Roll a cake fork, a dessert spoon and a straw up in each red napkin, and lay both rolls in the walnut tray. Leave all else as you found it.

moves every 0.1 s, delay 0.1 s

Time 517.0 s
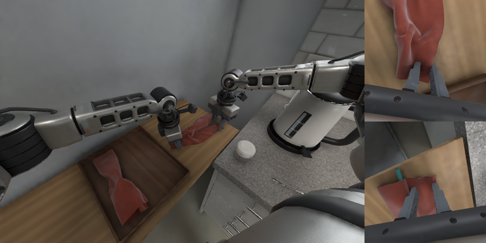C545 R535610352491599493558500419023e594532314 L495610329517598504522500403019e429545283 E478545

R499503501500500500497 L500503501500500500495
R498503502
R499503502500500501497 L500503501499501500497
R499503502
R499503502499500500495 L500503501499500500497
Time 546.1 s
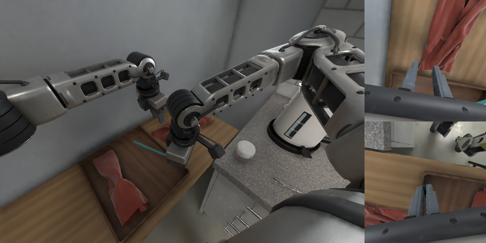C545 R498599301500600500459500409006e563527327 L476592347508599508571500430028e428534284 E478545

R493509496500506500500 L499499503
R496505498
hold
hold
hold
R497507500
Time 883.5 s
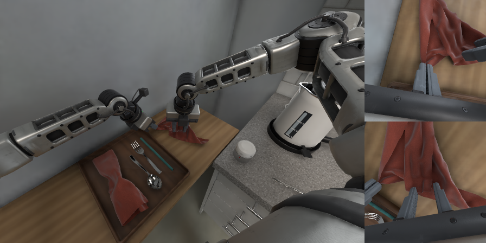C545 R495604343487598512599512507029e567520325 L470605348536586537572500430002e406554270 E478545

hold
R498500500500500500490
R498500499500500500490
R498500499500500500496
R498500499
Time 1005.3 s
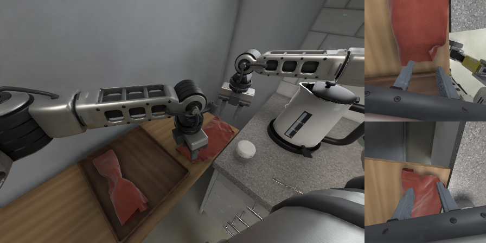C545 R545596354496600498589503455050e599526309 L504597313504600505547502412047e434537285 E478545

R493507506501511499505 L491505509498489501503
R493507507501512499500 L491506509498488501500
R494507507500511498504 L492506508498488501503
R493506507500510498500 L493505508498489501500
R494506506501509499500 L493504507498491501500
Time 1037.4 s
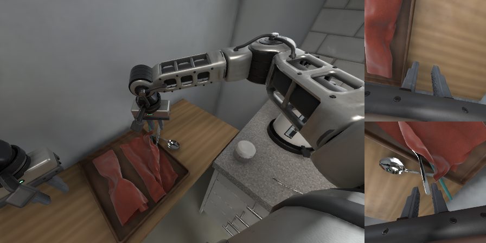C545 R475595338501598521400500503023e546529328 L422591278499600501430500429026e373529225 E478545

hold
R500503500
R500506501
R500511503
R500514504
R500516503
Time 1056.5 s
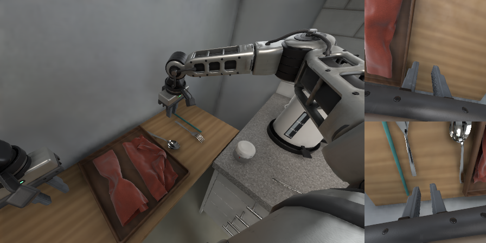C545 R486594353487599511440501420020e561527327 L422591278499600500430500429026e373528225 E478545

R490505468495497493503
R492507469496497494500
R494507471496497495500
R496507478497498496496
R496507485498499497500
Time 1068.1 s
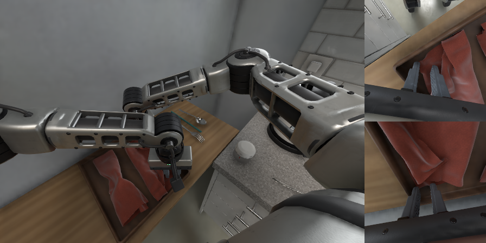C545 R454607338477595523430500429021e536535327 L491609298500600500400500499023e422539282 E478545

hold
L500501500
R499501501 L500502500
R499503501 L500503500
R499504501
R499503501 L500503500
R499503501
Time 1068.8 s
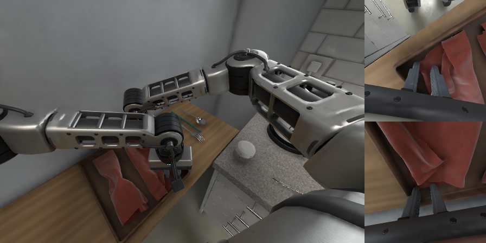C545 R453609339476594523430500429021e535536327 L491609298500600500400500499023e422539282 E478545

R500503500500500500497 L499503500500500500494
R500504500
R500504500500500500496 L498503500500500501496
R500504499 L497503500
R500504499500500499497 L497503500500500500497
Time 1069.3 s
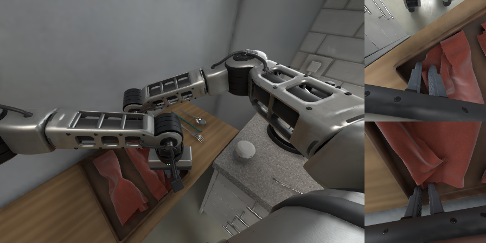C545 R453609339476594523430500429014e535536327 L491609298500600500400500499015e422539282 E478545

L497503500
R499504499499500499497 L497503500500500501497
L497503500
R500504499500500500497 L497503500499500501497
R499504499 L496503500
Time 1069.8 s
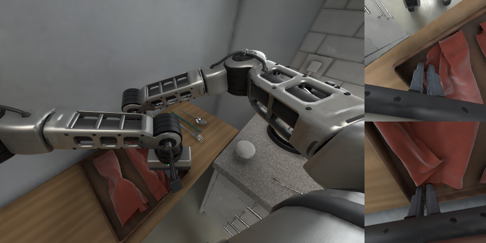C545 R452609339476594523430500429002e534536327 L490609298500600500400500499002e421539282 E478545

R499504499500500500505 L497503500500499500504
R499504498 L497503500
L497503500500500500495
R499504498499500499495 L497504500
L497503500
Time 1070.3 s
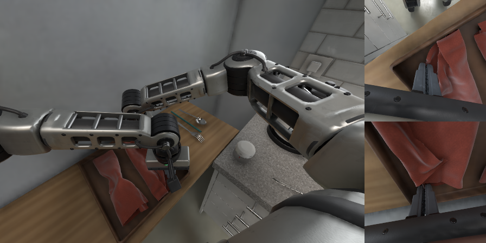C545 R452609338477594523430500429002e534536327 L489609298501600500400501499002e420539282 E478545

hold
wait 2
R500501499 L498500500
R501498499500499500500 L498496501
R501491499 L500489501500500501500
R502485499 L502483501
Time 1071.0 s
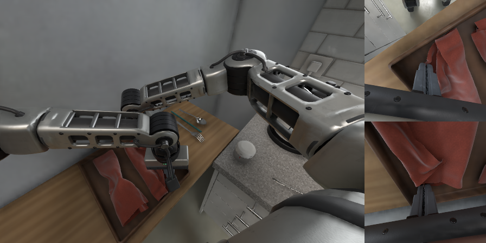C545 R452607338476594523430500428002e535535327 L489607298500600500400500499002e420537281 E478545

R503481499 L503480501
R503479499 L503480502
R504478500 L505479502
R505477501 L506477503
R506477501 L506477504499500500500
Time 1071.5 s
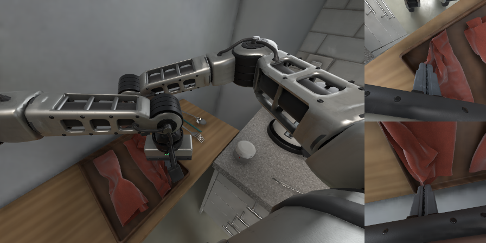C545 R454595337476594523430500428002e538529328 L491596299500600500400500499002e422531282 E478545

R506478502499500500500 L506477505
R505480503 L507479505
R505483503 L507482504
R504487502 L506487503
R503491501 L503492502
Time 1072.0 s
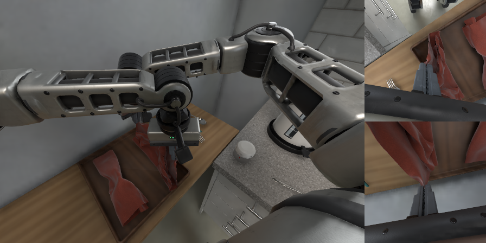C545 R457585339476595522430499428002e542524328 L494585302499600500400499499002e425526283 E478545

hold
R500499501 L501499500
hold
R500500500 L500500500
hold
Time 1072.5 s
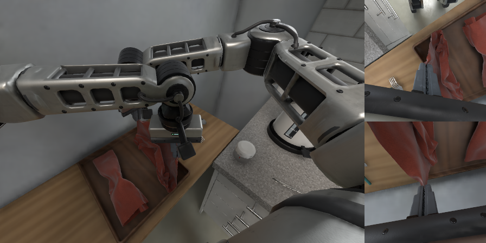C545 R458584339476595522430499428002e542524328 L495584302499600500400499499002e426526283 E478545

hold
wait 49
R500495500 L500496500
R499490500 L500490499
R498483499 L499483497
R497478498 L498477496
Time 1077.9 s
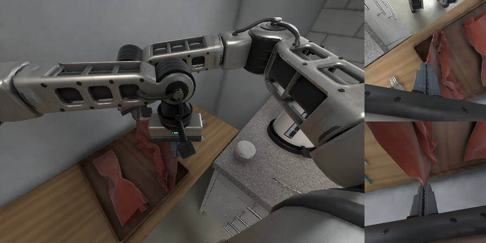C545 R457581339476595522430499428002e542522328 L495581301500600499400500499002e425524283 E478545

R496474497 L497473495
R495471495 L496472495
R494472494501500499500 L495472493
R493473494 L494472491500500500500
R493474493 L493473491
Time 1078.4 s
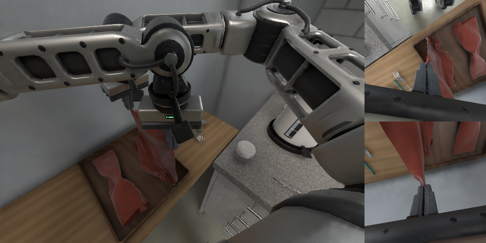C545 R455567337477595523430501428002e539515326 L493566298500600500400500499002e423516281 E478545

R493474492 L493474492
R492474491 L492474491
R491475489e490484493 L491475489
R490476489 L490478489
R491479490 L490481490
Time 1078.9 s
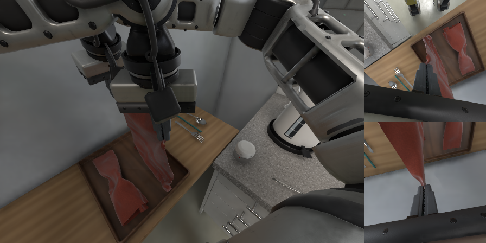C545 R450552331477595523430501428002e534507323 L488552293500600500400500499002e418509278 E478545

R493485492 L492486493e493487492
R495490495 L495491495e495487493
R497494498 L498495498
L499498500
hold
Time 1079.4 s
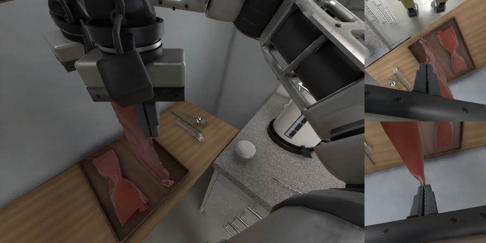C545 R447546328477595523430501428002e531504321 L485546290500600500400500499002e416505275 E478545

hold
hold
hold
hold
hold
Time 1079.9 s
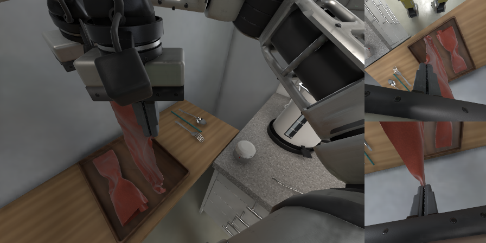C545 R447546328477595523430501428002e531504321 L485546290500600500400500499002e416505275 E478545

hold
hold
hold
hold
hold
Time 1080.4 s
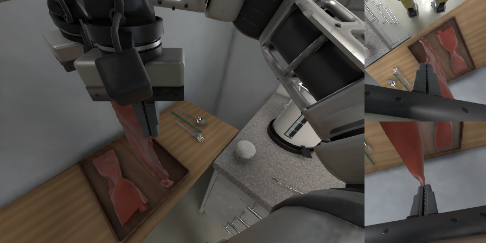C545 R447546328477595523430501428002e531504321 L485546290500600500400500499002e416505275 E478545

hold
hold
hold
hold
hold
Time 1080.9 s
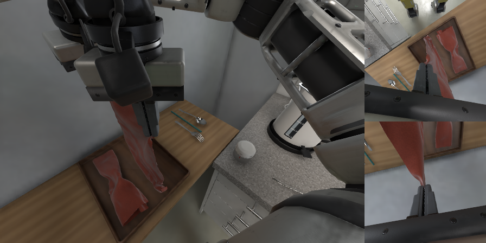C545 R447546328477595523430501428002e531504321 L485546290500600500400500499002e416505275 E478545

hold
hold
hold
hold
hold
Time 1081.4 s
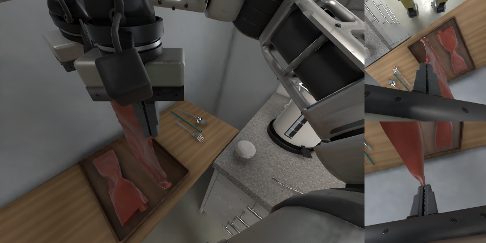C545 R447546328477595523430501428002e531504321 L485546290500600500400500499002e416505275 E478545

hold
hold
hold
hold
hold
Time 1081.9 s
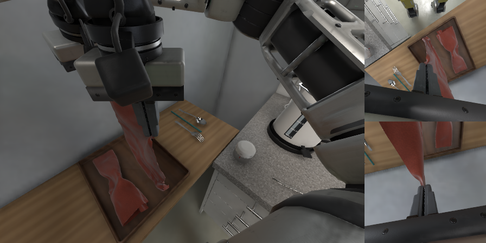C545 R447546328477595523430501428002e531504321 L485546290500600500400500499002e416505275 E478545

hold
hold
hold
hold
hold
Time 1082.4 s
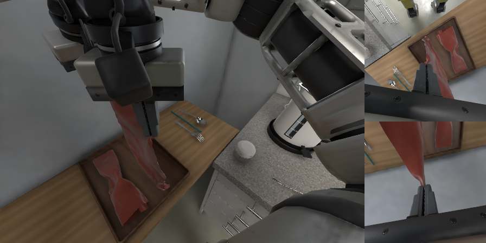C545 R447546328477595523430501428002e531504321 L485546290500600500400500499002e416505275 E478545

hold
hold
hold
hold
hold
hold
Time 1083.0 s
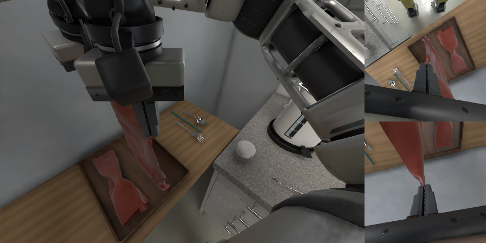C545 R447546328477595523430501428002e531504321 L485546290500600500400500499002e416505275 E478545

hold
hold
hold
hold
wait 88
R502499503 L503499504501500500500
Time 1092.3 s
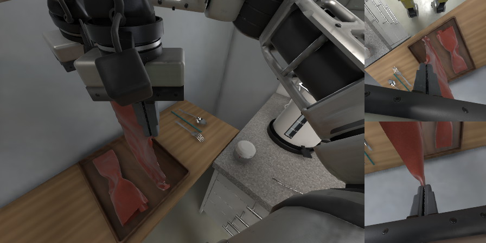C545 R447546328477595523430501428002e531504321 L485546290500600500400500499002e416505275 E478545

R504499507 L506499508
R508498512500500501500 L511498513501500499500
R511498516 L514498517502500498500
R515499518 L517498519
R517500520500501501500 L518498520502500499500
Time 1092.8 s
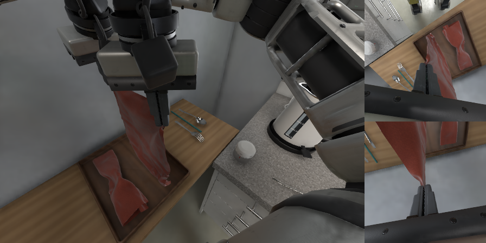C545 R452545335476594523430500428002e537505323 L491545297501600502400501499002e422505278 E478545

R518499521 L519498522503500498500
R518498521 L519499522503500498500
R517499521501500500500 L519500523503500498500
R518500522501500501500 L519501524503499498500
R519501524501500501500 L519501525502498498500
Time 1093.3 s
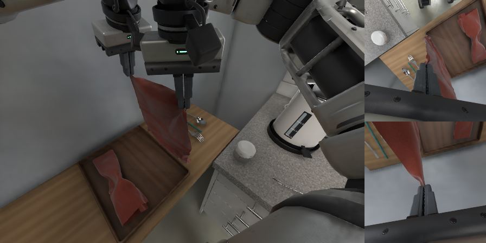C545 R462545347475594524430500429002e546507325 L502545310504600507400505498002e434505281 E478545

R519502525501500501500 L519502525502498498500
R519504524501500501500 L518504525503498498500
R518505522501500501500 L517505523503498498500
R515506519501500501500 L516508519503496498500
R512509515 L513512514502494498500
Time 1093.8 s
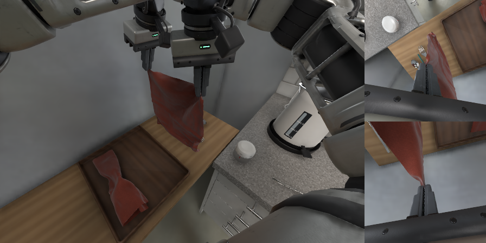C545 R472547359473593525430499429002e554511326 L511547322507599511401508494002e445507283 E478545

R508516509501500500500 L507518508500491498500
R503522504 L501524502499488498500
R495524496 L495525494499486498500
R488522490 L488522488498486499500
R484520486 L485520485498486499500
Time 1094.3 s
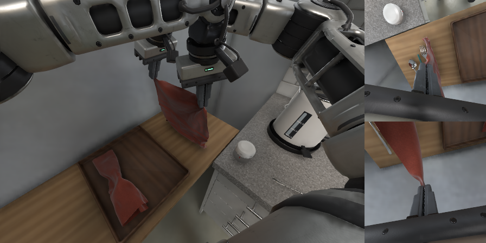C545 R471558360473593526430500429002e555516327 L511559322508599511405511472002e442512284 E478545

R484519486 L485521484498485499500
R485519486 L484520484497485500500
R486519486500500501500e491504501 L483519483497485500500
R487520486 L484519484497485500500
R487518487501500501500 L484519485497485500500
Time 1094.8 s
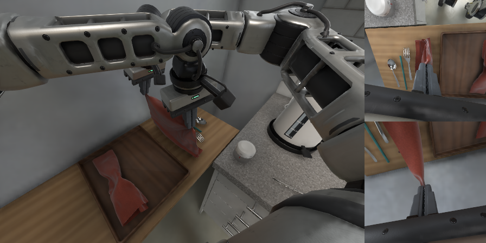C545 R463568352472592526430500429002e550519327 L502570313506599509417510446002e431516283 E478545

R487519486 L485519486497485500500
R486519486 L486520486497484500500e487503497
R486519485 L488519487498484500500
R487519485 L488517487498485501500
R486519486 L488517487498485500500
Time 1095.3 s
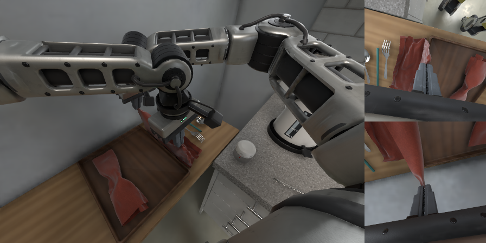C545 R456578344472592527430500429002e543523328 L495580306503600506436506423002e424518282 E478545

R486518487 L488517488498485500500
R486518487 L488517487498485500500
R487519486 L488517487498485500500
R488519486 L488517488498485501500
R488519486 L488516489498484501500
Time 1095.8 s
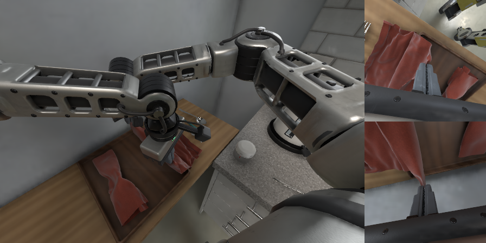C545 R449589337472592527430500429002e535528327 L488589299502600503461503408002e418521280 E478545

R487520486 L488517489499484501500
R486520486 L487518488499485500500
R486519486 L487520487498485500500
R486519486e484508495 L487521488498485501500
R488519488e486506495 L489519489499487501500
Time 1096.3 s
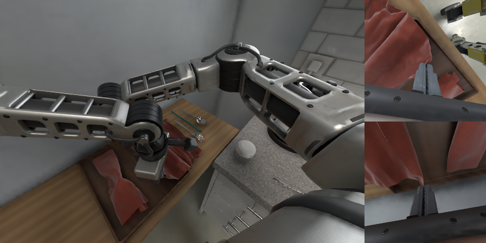C545 R441599329472592527430500429002e526533325 L481600292500600500489500401002e413526278 E478545

R490516489e487508495 L491515490500489501500
R492513492 L494511492500493500500
R495509495 L496509494500496500500
R498504497 L497505497
R500501499 L499501499
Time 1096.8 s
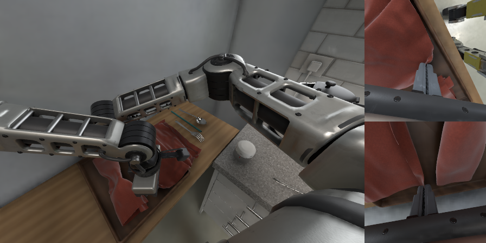C545 R438606325472592527430500429002e522537323 L478606288499600500501500400002e410529277 E478545

R500500500
hold
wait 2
R500502500 L500503500
R501503500500500500514 L500505500500500500515
R501503500500500500507 L500504500500500500507
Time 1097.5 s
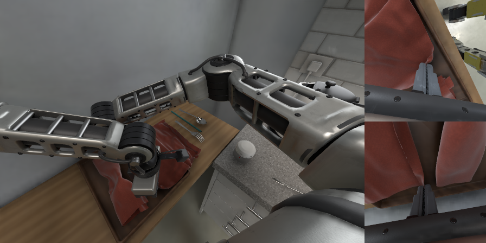C545 R438607325472592527430500429015e522537323 L478607288499600500501500400005e411530277 E478545

R501503500 L500503500500500500511
R500502500
R500500500500500500509
R500500500
hold
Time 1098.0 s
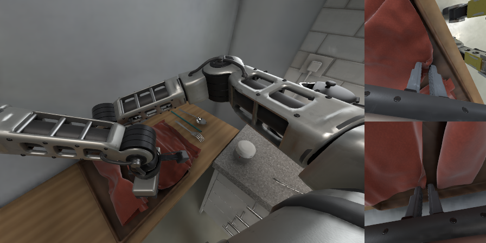C545 R438607325472592527430500429016e522538323 L478608288499600500501500400016e411530277 E478545

hold
hold
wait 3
R501493499 L500496500
R502485498 L500492500
R503478497500500499500 L499487499499499499500
